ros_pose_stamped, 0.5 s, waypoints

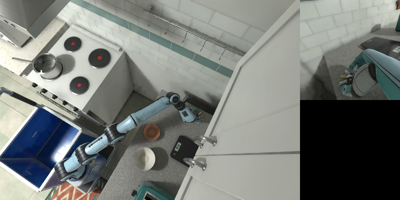R 889 786 942, 52 48 -71, 67 -74 0, 35, tips 17 19 148, 18 92 149, 7 52 89, -12 48 78, -25 47 71. Camera 725 363 2174, -15 27 -95, 87 49 0
pose: {position: {x: 0.8891, y: 0.7859, z: 0.9423}, orientation: {x: -0.862, y: -0.333, z: -0.357, w: 0.138}}
gripper: {position: 0.0348}
thumb: {thumb_x: 0.0175, thumb_y: 0.0194, thumb_z: 0.1480}
index: {index_x: 0.0179, index_y: 0.0922, index_z: 0.1491}
middle: {middle_x: 0.0074, middle_y: 0.0518, middle_z: 0.0888}
ring: {ring_x: -0.0117, ring_y: 0.0478, ring_z: 0.0785}
little: {little_x: -0.0254, little_y: 0.0465, little_z: 0.0708}

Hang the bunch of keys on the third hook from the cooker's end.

pose: {position: {x: 0.8994, y: 0.7875, z: 0.9257}, orientation: {x: -0.862, y: -0.333, z: -0.357, w: 0.138}}
gripper: {position: 0.0290}
thumb: {thumb_x: 0.0179, thumb_y: 0.0221, thumb_z: 0.1481}
index: {index_x: 0.0179, index_y: 0.0890, index_z: 0.1491}
middle: {middle_x: 0.0081, middle_y: 0.0518, middle_z: 0.0885}
ring: {ring_x: -0.0118, ring_y: 0.0478, ring_z: 0.0794}
little: {little_x: -0.0247, little_y: 0.0465, little_z: 0.0711}
